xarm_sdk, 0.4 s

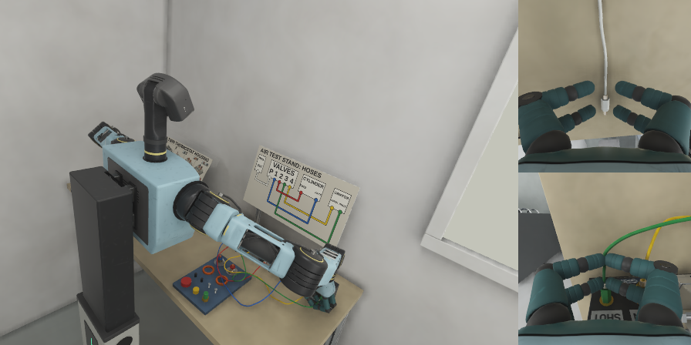R 409 -457 45, -6 0 -100, 3 100 0, 0, tips 19 -6 109, 19 7 109, -19 8 110, -19 -8 110. L 239 287 29, 0 0 -100, -14 -99 0, 22, tips 19 19 109, 19 -19 109, -19 -19 109, -19 19 109. Base. Camera -379 -732 856, 72 57 -39, 67 -73 15
right.set_servo_cartesian([409.4, -457.0, 45.5, -179.7, -3.3, 178.0])
right.set_gripper_position(0)
right.move_thumb(18.6, -5.9, 109.1)
right.move_index(18.6, 7.3, 109.3)
right.move_middle(-18.6, 8.1, 109.8)
right.move_ring(-18.6, -7.7, 110.1)
left.set_servo_cartesian([239.3, 287.2, 28.6, 179.9, -0.2, -8.2])
left.set_gripper_position(169)
left.move_thumb(18.6, 19.4, 109.3)
left.move_index(18.6, -19.0, 109.1)
left.move_middle(-18.6, -19.3, 109.0)
left.move_ring(-18.6, 19.1, 108.8)
base.move(0.0, 0.0, 0.0)

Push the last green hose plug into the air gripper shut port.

right.set_servo_cartesian([411.0, -457.4, 45.4, -179.8, -3.4, 178.0])
right.move_thumb(18.6, -0.4, 104.5)
right.move_index(18.6, -1.0, 103.4)
right.move_middle(-18.6, -1.1, 103.4)
right.move_ring(-18.6, 1.5, 103.7)
left.set_servo_cartesian([240.9, 287.3, 28.1, 179.8, 0.0, -8.2])
left.set_gripper_position(174)
left.move_thumb(18.6, 19.9, 109.4)
left.move_index(18.6, -19.3, 109.0)
left.move_middle(-18.6, -19.3, 108.9)
left.move_ring(-18.6, 19.9, 109.0)
base.move(0.0, 0.1, 0.0)
